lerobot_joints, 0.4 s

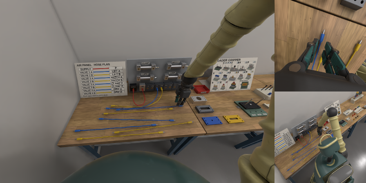R joints 145 3 -3 120 -10 -24 85, 633 -275 58, 1 -5 -100, -99 -17 0, 24. Torso joints 556. Head 6 43. Camera 133 8 610, 73 7 -68, 10 -100 0
{"j1.pos": 145.3, "j2.pos": 3.1, "j3.pos": -3.0, "j4.pos": 120.3, "j5.pos": -9.6, "j6.pos": -24.3, "j7.pos": 84.9, "grip.pos": 21, "t1.pos": 555.8, "pan.pos": 5.6, "tilt.pos": 43.0}

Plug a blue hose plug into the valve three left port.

{"j1.pos": 143.0, "j2.pos": 2.9, "j3.pos": -3.1, "j4.pos": 120.1, "j5.pos": -9.4, "j6.pos": -22.1, "j7.pos": 84.8, "grip.pos": 21, "t1.pos": 555.9, "pan.pos": 5.5, "tilt.pos": 42.9}
